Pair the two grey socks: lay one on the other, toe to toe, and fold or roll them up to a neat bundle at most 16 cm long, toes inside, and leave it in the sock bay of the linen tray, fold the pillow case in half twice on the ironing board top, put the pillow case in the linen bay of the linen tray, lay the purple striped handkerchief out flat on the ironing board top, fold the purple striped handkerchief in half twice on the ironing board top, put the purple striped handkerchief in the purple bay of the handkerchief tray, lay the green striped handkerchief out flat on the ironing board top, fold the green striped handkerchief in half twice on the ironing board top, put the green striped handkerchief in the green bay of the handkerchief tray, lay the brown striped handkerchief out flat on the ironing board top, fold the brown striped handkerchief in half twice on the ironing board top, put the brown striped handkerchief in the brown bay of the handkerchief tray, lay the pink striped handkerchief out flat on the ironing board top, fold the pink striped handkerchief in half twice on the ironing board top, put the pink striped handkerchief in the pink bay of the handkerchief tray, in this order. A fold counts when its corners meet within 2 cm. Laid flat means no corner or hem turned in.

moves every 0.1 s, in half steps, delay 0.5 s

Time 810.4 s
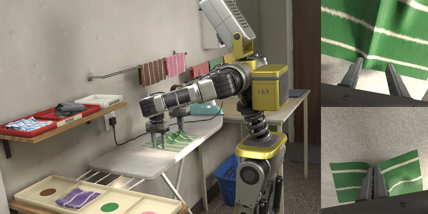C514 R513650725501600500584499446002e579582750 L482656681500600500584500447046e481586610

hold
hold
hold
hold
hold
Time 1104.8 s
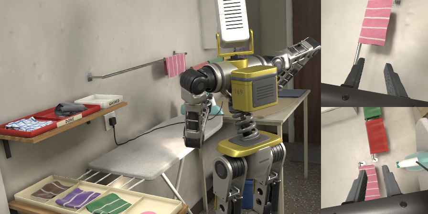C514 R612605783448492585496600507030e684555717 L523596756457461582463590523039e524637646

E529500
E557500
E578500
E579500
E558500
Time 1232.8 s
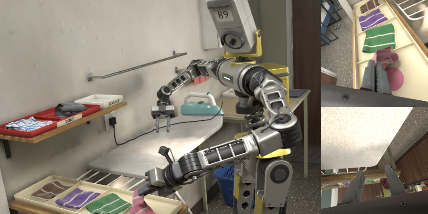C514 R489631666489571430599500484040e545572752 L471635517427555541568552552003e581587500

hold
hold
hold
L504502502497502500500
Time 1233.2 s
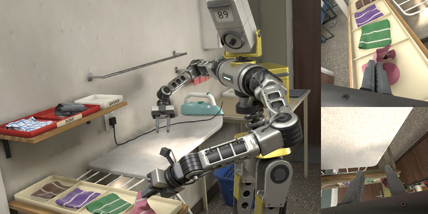C514 R489631666489571430599500484040e545572752 L472636517429557541570550551003e581586500

L510504502494504499500
L515506503493504498500
L518508503492506499500
L520508502490508498500
L518506503490508498500
L517508504489506499500
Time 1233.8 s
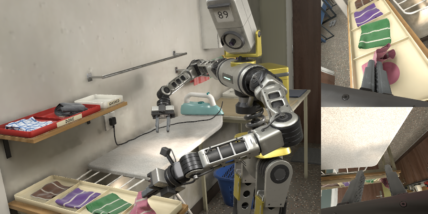C514 R489631666489571430599500484040e545572752 L473636517430558541571552548003e582586500

L517512504489508499500
L517510502487508497500
L515508503487508497500
L513508503489508499500
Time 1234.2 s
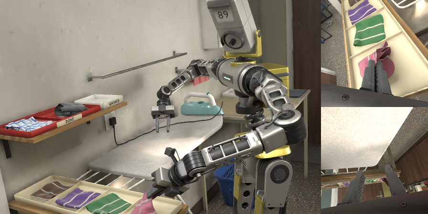C514 R489631666489571430599500484040e545572752 L477638517432562540574554541003e584584499

L513508503490508498500
L510506502493506498500
L504504502494504499500
hold
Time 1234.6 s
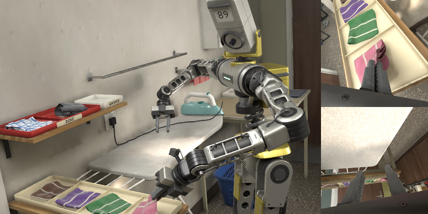C514 R489631666489571430599500484040e545572752 L481640518435566538576556531003e586582499

hold
hold
hold
L501498502497504503500
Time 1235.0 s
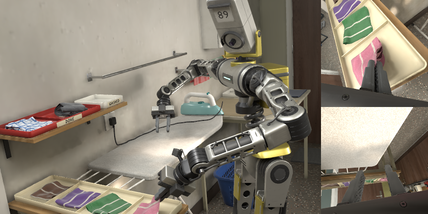C514 R489631666489571430599500484040e545572752 L483641519438569536578557524003e586581498

L503496503492508506500
L503494503488510507500
L502494506488512510500
L502492506488514510500
L504492507486514511500
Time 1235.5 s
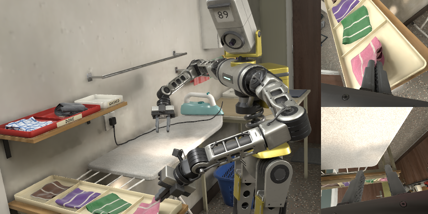C514 R489631666489571430599500484040e545572752 L483641519438569536578558523003e586581498

L502494506486514511500
L501496504486514511500
L499494506486514511500
L499494506486514511500
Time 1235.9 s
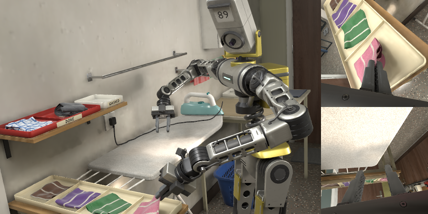C514 R489631666489571430599500484040e545572752 L484640520436568536575565510003e587580498

L499494506485512510500
L498494504485512510500
L498492504486514511500
L501494504486514511500
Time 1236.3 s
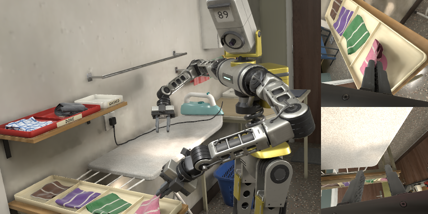C514 R489631666489571430599500484040e545572752 L484638521434566536569572495003e589579498

L499494506485512510500
L498492507485512510500
L498494507486514511500e499492498
L497496505486514511500
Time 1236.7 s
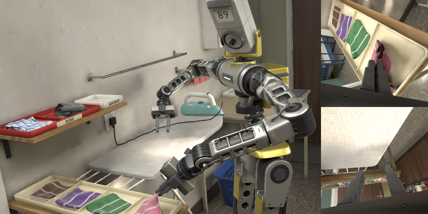C514 R489631666489571430599500484040e545572752 L484637522432564535562576480003e589579498

L495494504489510509500
L498496504491506505500
hold
hold
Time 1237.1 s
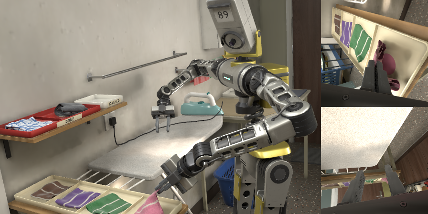C514 R489631666489571430599500484040e545572752 L483636524430563535553578465003e590578498

hold
hold
L497496500506498501500
L494492499510494500500
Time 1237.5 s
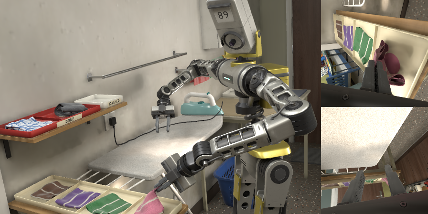C514 R489631666489571430599500484040e545572752 L483635524429562534547577458003e590578498

L492488499513492500500
L487484497517490502500
L487484497518488500500
L487484497518488500500
L486484496517488502500
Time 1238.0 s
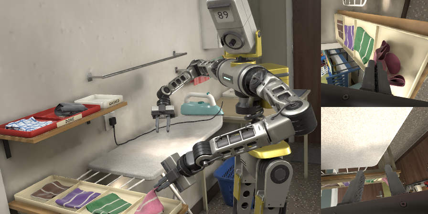C514 R489631666489571430599500484040e545572752 L482634524429561535548579462003e590578498

L488488495518488500500
L488488495518488500500
L489486493518488500500
L488484495519488498500
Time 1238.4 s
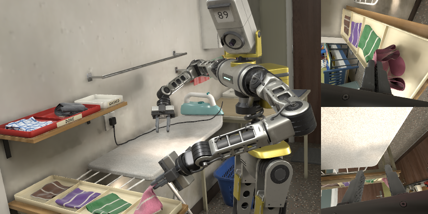C514 R489631666489571430599500484040e545572752 L480630524425556537551583477003e589578498

L485484494519488498500
L484486493519490498500
L484486493519490498500
L485486494519488498500
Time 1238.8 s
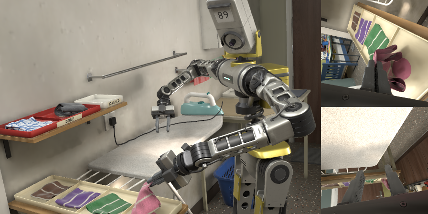C514 R489631666489571430599500484040e545572752 L477628522422550537552585494003e589579498

L486488493519488498500
L486490493519490498500
L486490493519490498500
L487492490519488498500
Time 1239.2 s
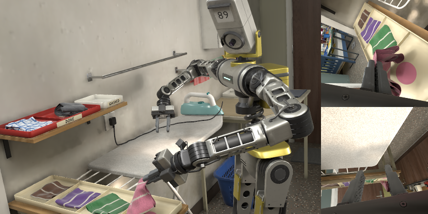C514 R489631666489571430599500484040e545572752 L474624521420547537554584510003e587580498

L485496489519488498500
L485500489520490496500
L484504487520490496500
L484504487519490495500
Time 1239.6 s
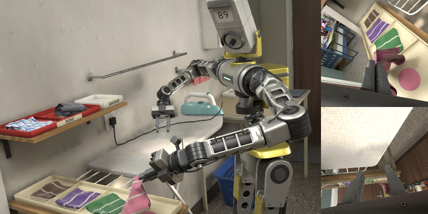C514 R489631666489571430599500484040e545572752 L470622519418543537554580527003e586581498

L485506489519490492500
L491510492518492493500
L495516494515494493500
L502522493508498491500
